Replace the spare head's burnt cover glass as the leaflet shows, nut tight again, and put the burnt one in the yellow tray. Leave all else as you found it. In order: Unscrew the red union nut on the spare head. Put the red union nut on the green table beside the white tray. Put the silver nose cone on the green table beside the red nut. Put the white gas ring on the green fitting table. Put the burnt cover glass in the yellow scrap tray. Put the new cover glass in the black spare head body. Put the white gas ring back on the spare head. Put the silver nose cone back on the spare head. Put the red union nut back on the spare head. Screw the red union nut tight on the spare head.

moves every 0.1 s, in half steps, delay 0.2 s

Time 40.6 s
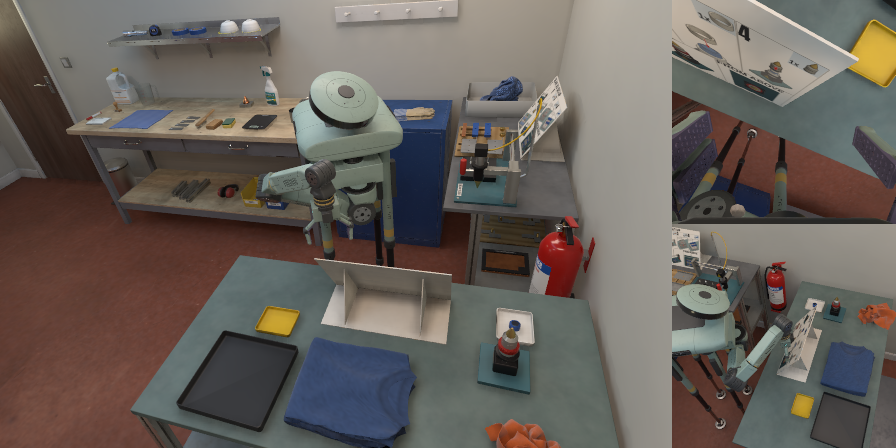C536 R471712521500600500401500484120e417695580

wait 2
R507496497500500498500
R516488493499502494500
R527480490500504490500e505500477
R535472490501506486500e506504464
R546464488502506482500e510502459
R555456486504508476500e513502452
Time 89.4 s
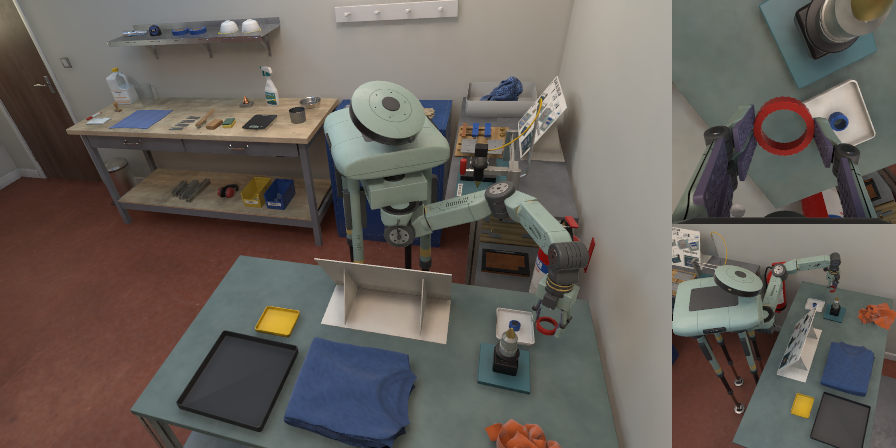C536 R622745447499600500430500572054e612699536

R554594515
R538586511
R519570505
R506550501
R502532500
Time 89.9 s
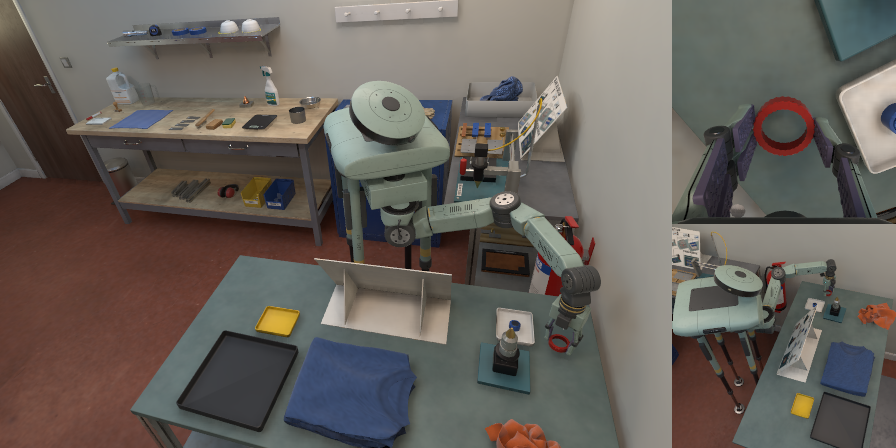C536 R636770451499600500430500572054e617712539

R500516500
hold
hold
R498502500500500500515
hold
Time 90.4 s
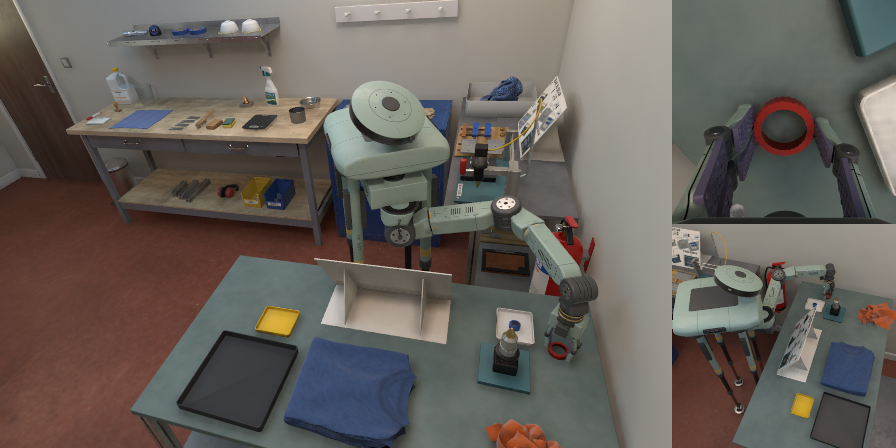C536 R636778451500600499430500572054e618715540

hold
hold
hold
hold
R500492500
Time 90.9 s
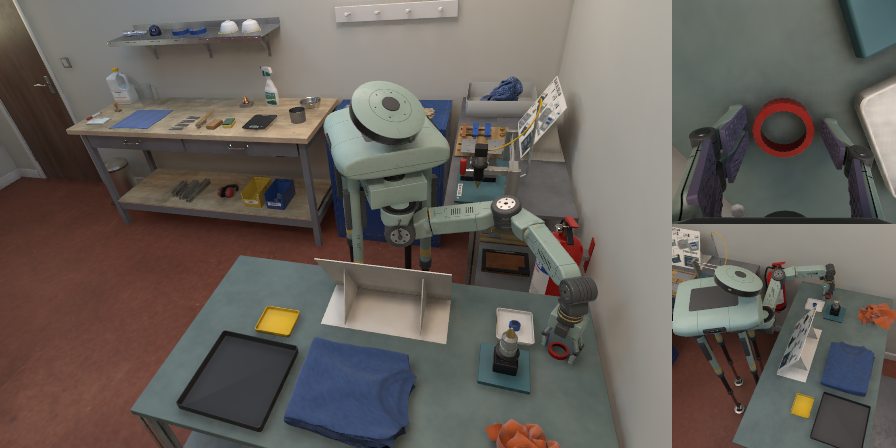C536 R636778451500600499430500572069e618715540

R500478500
R498460500
R492446498
R479430495500500500489
R459414492
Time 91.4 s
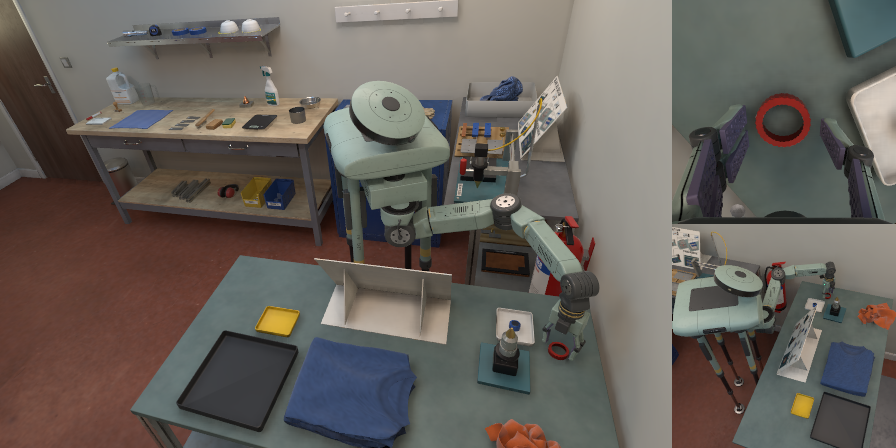C536 R636772451500600499430500572070e617713540

R449406488
R445404487
R444404485
R444406483e475460476
R437406481e474462471
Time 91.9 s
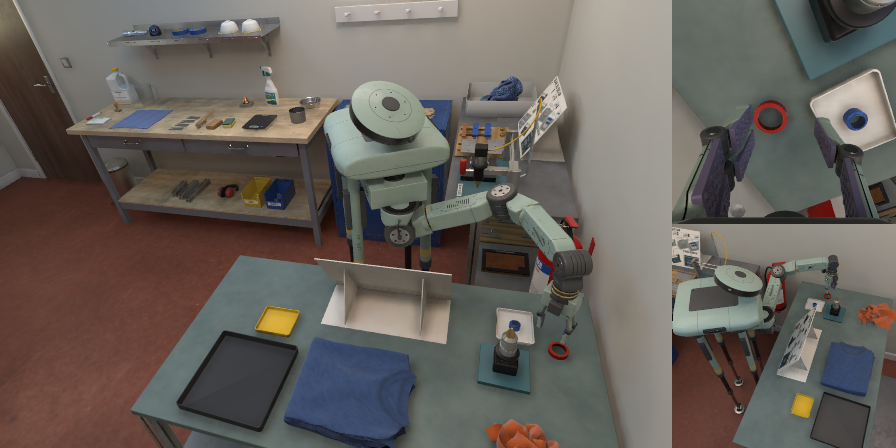C536 R625749448500600499430501572058e613702538

R430420482
R418440481
R407472478
R409496477
R426508481
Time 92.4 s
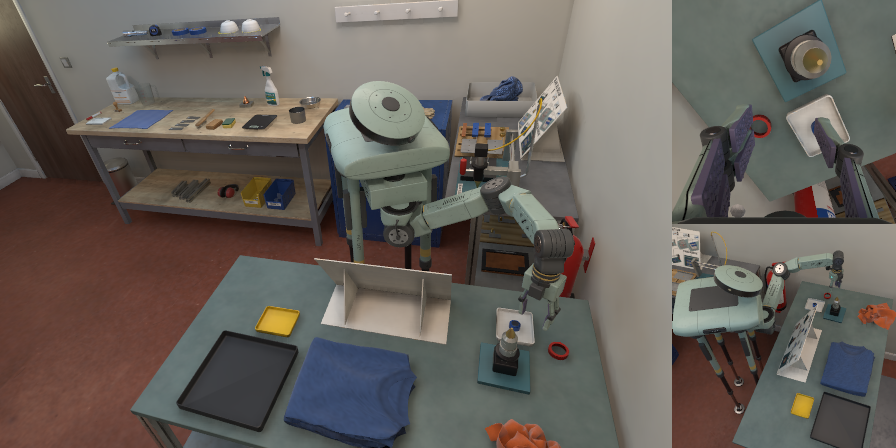C536 R606729443500600499430501572058e607691532

R455508489
R479504495
hold
hold
hold
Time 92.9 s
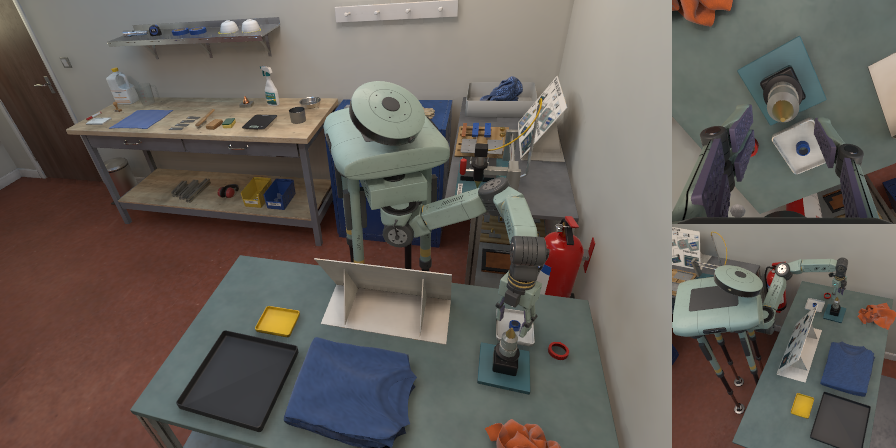C536 R592730440500600499430500572058e604689528

R502506500
R502518500e502520499
R500532500e500536498
R500538500e499540498
R500532500e498532500
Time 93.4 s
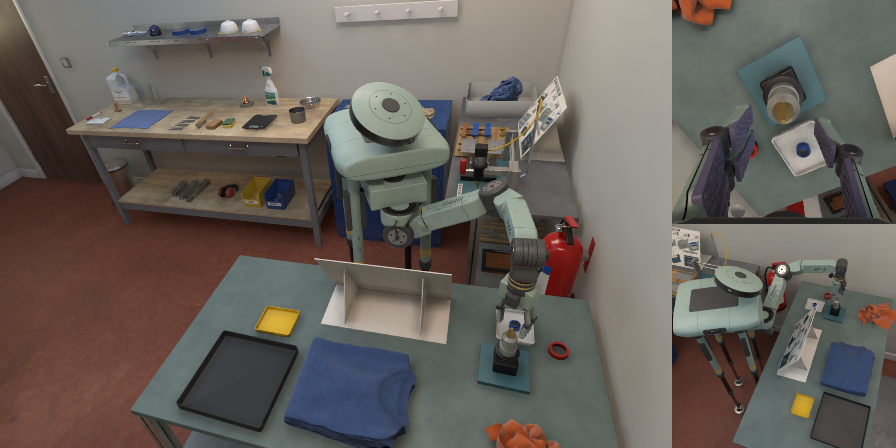C536 R593733440500600499430500572058e604691528

hold
hold
hold
hold
R500502500
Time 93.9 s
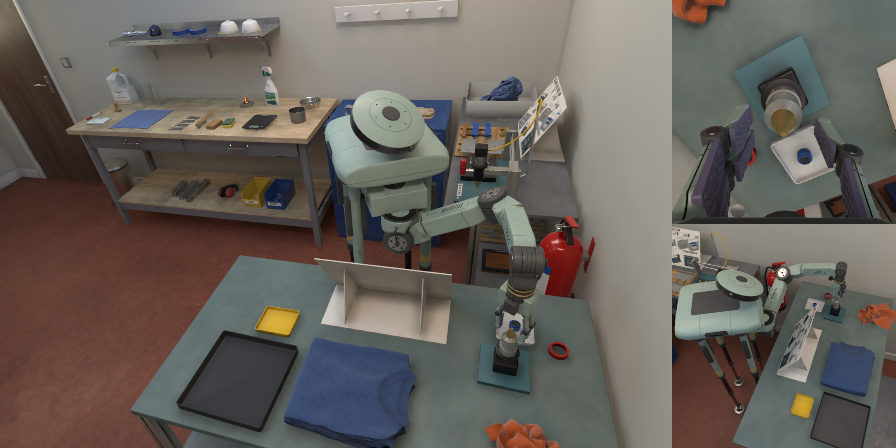C536 R593738440500600499430500572058e604697528

R500504500
R500522500
R502542499502502500500
R503552497
R500548498
R498530500
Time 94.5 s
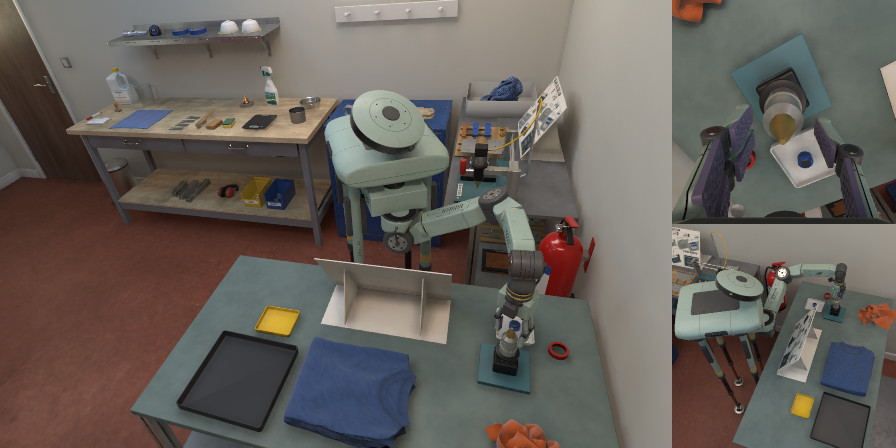C536 R593742440500600500431500572058e605699528

hold
R500500500
R500498500500500500468
hold
R500500500
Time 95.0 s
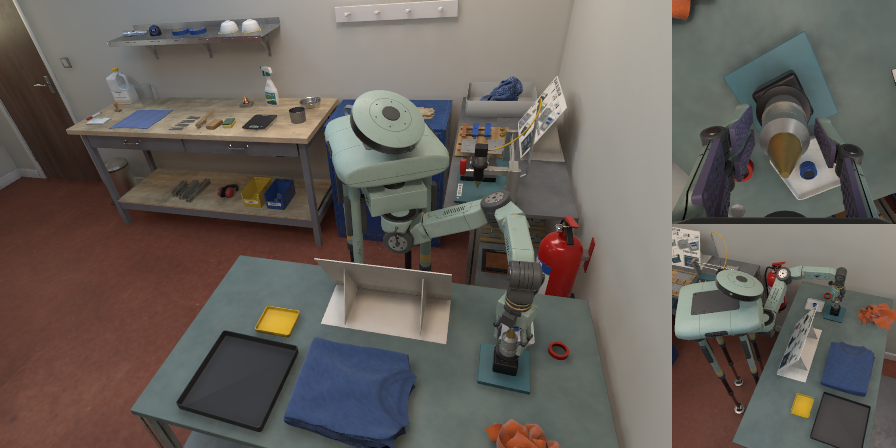C536 R593749440499600500431499572058e606701528

hold
hold
hold
hold
hold
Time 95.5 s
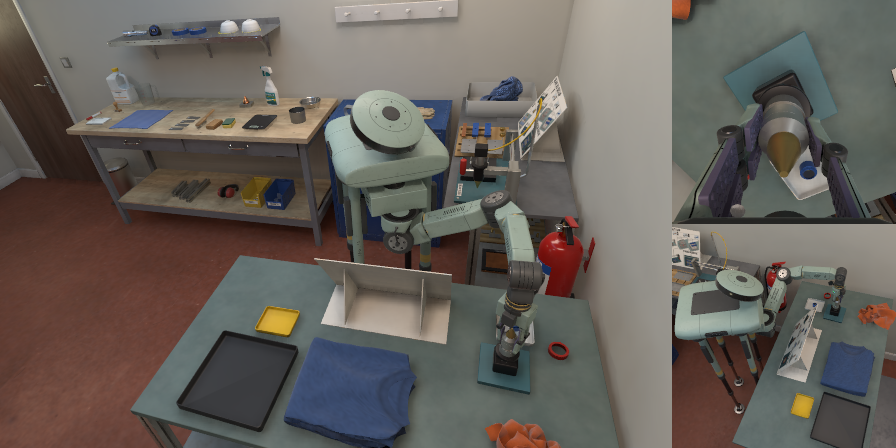C536 R593749440499600500431499573040e606701528

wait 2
R500496500
R500484500e502486500
R500468500e502470500
R500460500e502462500
R500468500e500468500
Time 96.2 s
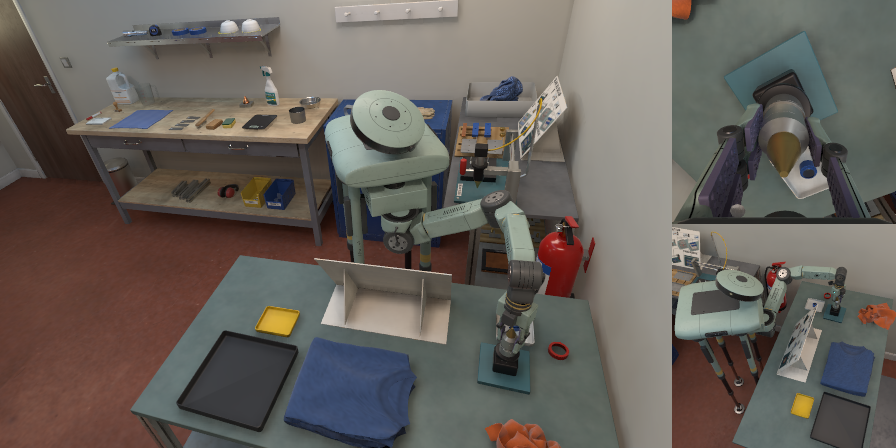C536 R593748440499600500431499572040e606700528

hold
hold
hold
hold
hold
